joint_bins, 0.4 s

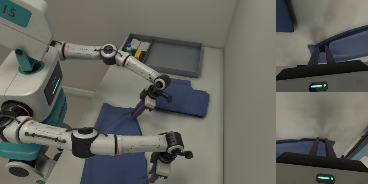R joints 97 18 -120 32 -59 96 15, 583 -276 45, -24 2 -97, -7 -100 0, 26. L joints 93 -1 -111 34 -54 105 34, 492 70 41, -49 0 -87, 0 -100 0, 25. Torso joints 277. Base. Camera 541 -781 1009, -3 72 -69, 100 5 1

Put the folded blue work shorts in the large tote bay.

145 141 128 161 120 107 147 79 148 137 131 160 121 107 138 80 128 128 128 128
